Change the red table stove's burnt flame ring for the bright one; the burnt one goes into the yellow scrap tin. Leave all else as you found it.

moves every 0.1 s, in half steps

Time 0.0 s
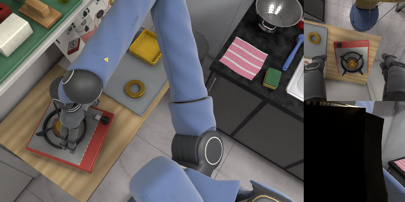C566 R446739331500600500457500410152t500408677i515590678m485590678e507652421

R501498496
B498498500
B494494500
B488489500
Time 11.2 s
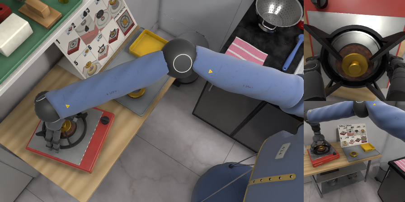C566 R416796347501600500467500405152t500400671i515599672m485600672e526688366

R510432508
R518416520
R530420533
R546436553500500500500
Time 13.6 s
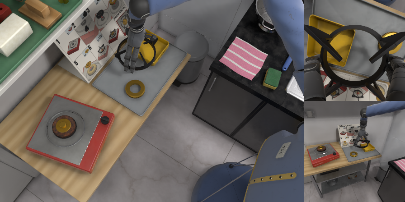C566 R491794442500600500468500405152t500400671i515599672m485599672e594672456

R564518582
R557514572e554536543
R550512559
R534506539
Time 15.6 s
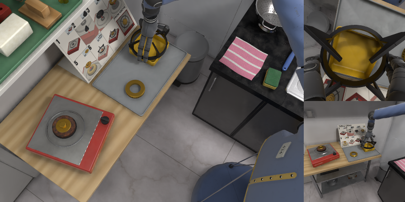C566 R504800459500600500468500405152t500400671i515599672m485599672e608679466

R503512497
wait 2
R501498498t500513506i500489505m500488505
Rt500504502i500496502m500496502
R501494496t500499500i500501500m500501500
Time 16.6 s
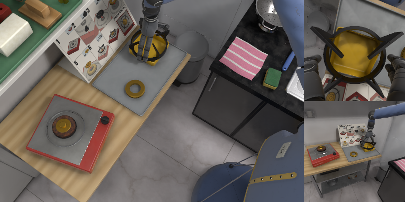C566 R505797459500600500468500405152t500396668i515602670m485603669e609678466

R500424496t500486489i500515491m500515491
R500422496i500512493e503468486
R500434496i500506496m500506496
R499460497t500498498
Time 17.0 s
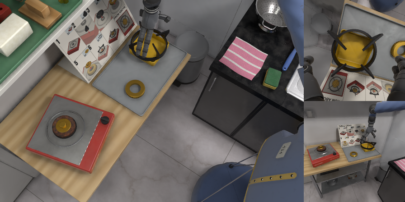C566 R504783458500600500468500405152t500382658i515618661m485617661e611672464

R501484498
hold
hold
hold
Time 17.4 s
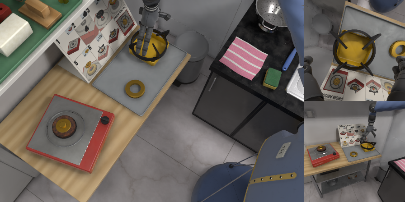C566 R504781458500600500468500405152t500381657i515619660m485618661e611671464

Rt500503503i500496503m500497502
Rt500512510i500487509m500488509
Rt500521516i500480514m500481513
Rt500524516i500480513m500477515
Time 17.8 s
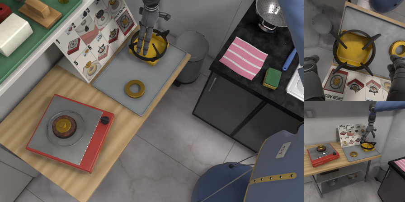C566 R504781458500600500468500405152t500396669i515604670m485604670e611671464

Rt500518511i500483510m500483510
Rt500509506
Rt500502502
hold
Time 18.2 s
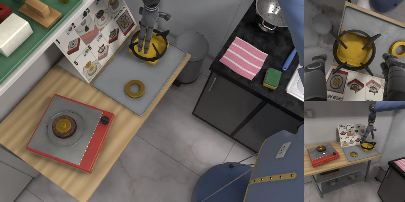C566 R504781458500600500468500405152t500408677i515592677m485591678e611671464

R500496496t500504500i500494501m500495501
R494494487t500512500i500487501m500487501
R487494478i500488500m500488500
R471494458t500509499i500490499m500490499
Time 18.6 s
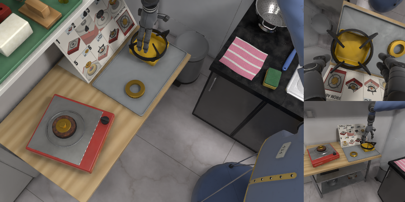C566 R503781456500600500468500405139t500419677i515580679m485580679e610671463

R457494440t500507499i500490499m500490499e449496475
R441494421t500506500i500489500m500489500
R432492410t500506500i500488500m500488500
R429492407t500507500i500495500m500495500e421500455
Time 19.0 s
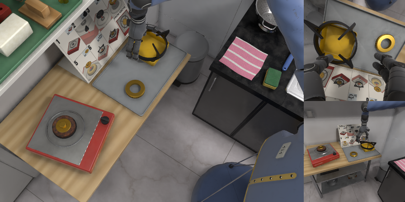C566 R490780439501600500468500405115t500428677i515565678m485565678e597669456

R429490409t500507500i500496500m500495500
R429494409t500503500i500499500m500499500
R427496408i500493500m500494500e420506446
R427496408i500499500m500499500
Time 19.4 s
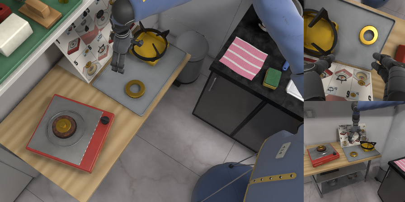C566 R474779421501600500467500405107t500432677i515561678m485562678e581669445

R429492409t500502500i500498500m500498500
R432492410t500511500i500495500m500494500e429508439
R432490410t500504500i500501500m500501500
R431492408499500502500
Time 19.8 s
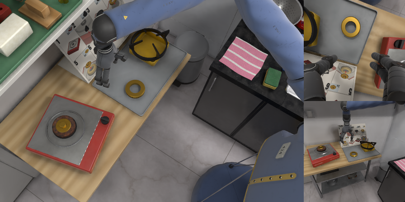C566 R460778402501600500467500405099t500438677i515560678m485560678e566669431

R430494405i500504500e429512424
R430496405e432496410
R429494407e434490400
R432492406
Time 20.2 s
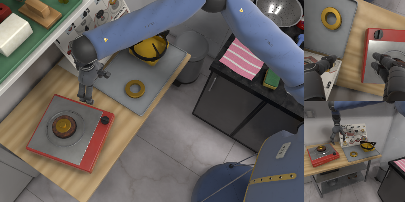C566 R445778383501600500467500405104t500436677i515562678m485562678e551668413

R432494406
R431498408e439526400
R431500410
R433502409
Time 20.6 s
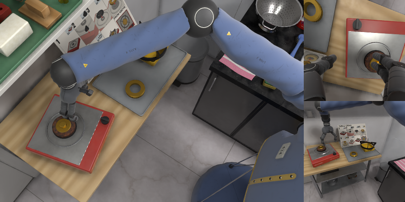C566 R430778365501600499467500405104t500436677i515562678m485562678e539672392

R436504412
R442506423
R454506436
R468504457
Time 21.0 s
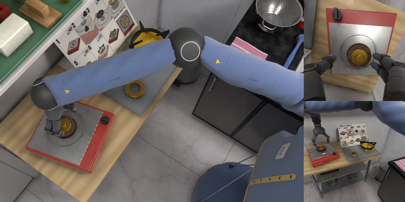C566 R419779350501600499467500405104t500436677i515562678m485562678e529680370

R479500472
R491500486499500502500
hold
hold
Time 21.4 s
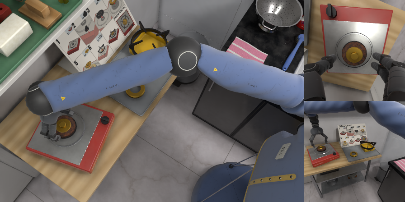C566 R416780347500600499467499405104t500436677i515562678m485562678e527682364

hold
hold
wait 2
R506498500
hold
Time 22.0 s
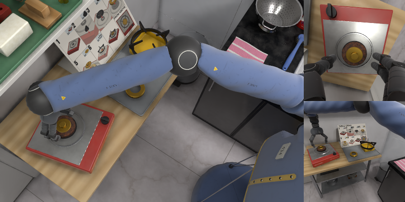C566 R416780347500600499468499405104t500436677i515562678m485562678e528682365

hold
R503498499
hold
R503502499
R501514498
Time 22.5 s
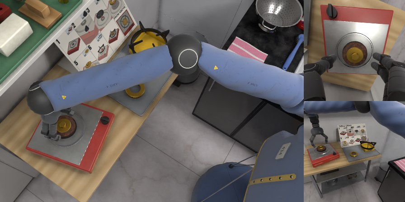C566 R417780348500600499468499405104t500436677i515562678m485562678e528682366

R498528495
R498536495e489528489
R500538496
R503536497
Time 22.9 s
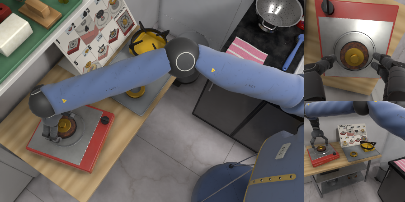C566 R416786347500600499468499405104t500436677i515562678m485562678e526686366

R504530495
R503516497
hold
hold
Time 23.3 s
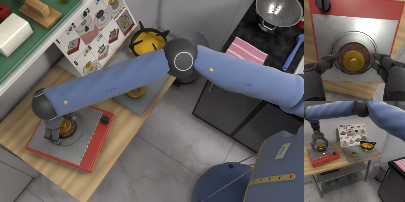C566 R416792347500600499468499405104t500436677i515562678m485562678e526688367

Rt500506500i500496500m500496500
Rt500513500i500488500m500488500
Ri500488500m500488500
Rt500501500i500499500m500499500
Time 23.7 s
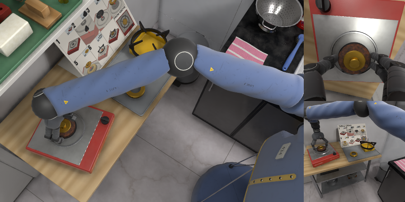C566 R416791347500600499467499405088t500444677i515554678m485554678e526688367

Rt500505499i500499500m500499500
Rt500512499i500495500m500494500
Rt500514499i500492500m500492500
Rt500518498i500487499m500486499
Rt500518498i500487499
Rt500518498i500487499m500486499
hold
R501496496m500487499
R501490496
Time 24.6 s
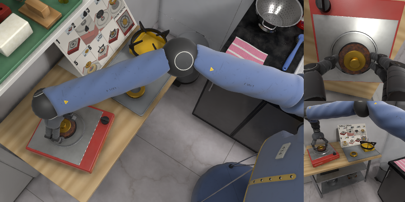C566 R416791347500600499467499405085t500445677i515553678m485553678e526688367

R503482499
R507468505
R515458517500502500500
R530458538500504500500
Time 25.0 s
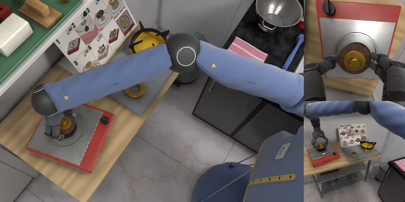C566 R418786349500600499467499406085t500446676i515553678m485553678e527684369

R542464556500506500500
R554474575500508500500
R561486585500508500500e540476598
R564494592500508500500
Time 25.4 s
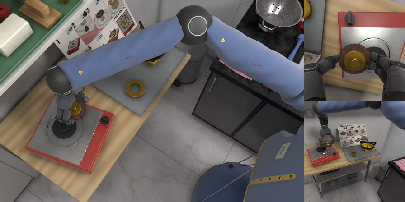C566 R429783365499600500462499408085t500446676i515553678m485553678e535677388

R566496593498510499500
R567502591498510499500e546494594
R565510591501510498500
R563516585501510498500
